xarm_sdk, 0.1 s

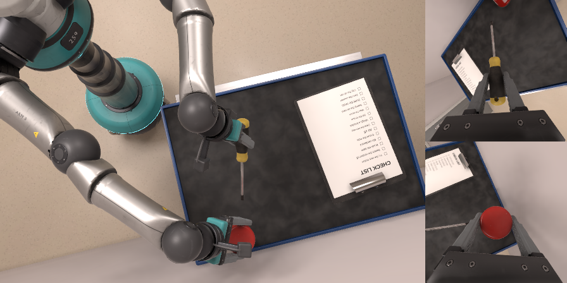R 681 -196 205, 51 17 -84, 31 -95 0, 64. L 567 -10 198, 42 10 -90, -86 -28 -43, 32. Camera 548 -114 1005, -5 9 -100, 85 52 0
right.set_servo_cartesian([681.1, -195.5, 204.6, 179.9, -32.6, 18.3])
right.set_gripper_position(680)
left.set_servo_cartesian([567.4, -10.0, 198.4, -154.4, -1.9, -73.1])
left.set_gripper_position(342)

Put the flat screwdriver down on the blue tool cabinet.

right.set_servo_cartesian([681.4, -172.8, 204.6, 179.9, -32.6, 16.8])
right.set_gripper_position(579)
left.set_servo_cartesian([561.9, -9.3, 193.6, -157.2, -5.2, -72.4])
left.set_gripper_position(5)
